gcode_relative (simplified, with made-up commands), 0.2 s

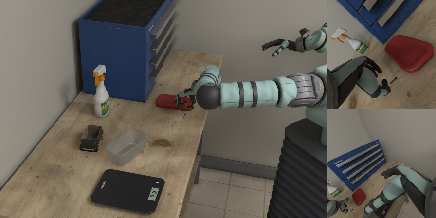R 389 44 279, 26 87 -42, 94 -33 -9, 81, tips 13 -10 103, 18 89 104, 3 90 105. L 484 392 45, 0 0 -100, -71 -71 0, 11, tips 15 -23 90, 15 -56 91, 5 -37 62. Camera -782 1320 1026, 71 -46 -53, -53 -85 3

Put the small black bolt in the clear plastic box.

T2 G91 G1 X-0.3 Y-0.5 Z-24.7 A0.0 B0.2 C-0.8 S10.8
